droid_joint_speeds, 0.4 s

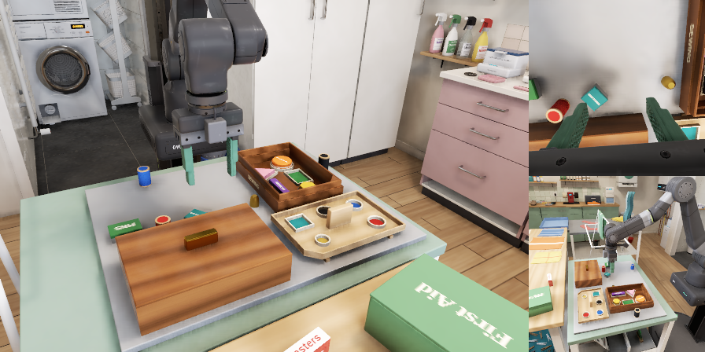R joints 5 44 74 0 62 -6, 611 -108 106, 0 1 -100, -3 100 1, 68. Torso joints 455. Base. Camera 1202 -292 435, -79 39 -48, 43 90 2

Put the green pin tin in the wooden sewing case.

[0.39, 0.11, -0.19, -0.01, 0.08, -0.41, 0.38, 0.000, 0.000, 0.000, 0.000]
